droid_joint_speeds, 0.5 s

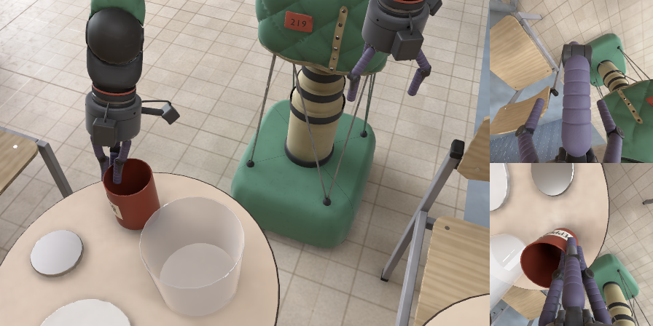R joints 3 50 19 65 -43 32 38, 719 -205 818, 32 -6 -95, -17 -98 0, 9. L joints -5 20 12 111 -30 43 29, 467 164 937, 0 0 -100, 0 -100 0, 102. Torso joints 205. Camera 1075 174 1436, -58 -23 -78, -37 93 1

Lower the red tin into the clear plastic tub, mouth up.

[-0.07, -0.15, -0.06, 0.07, 0.12, 0.14, -0.09, 1.00, 0.00, 0.00, 0.00, 0.00, 0.00, 0.00, 0.00, 0.00, 0.000]
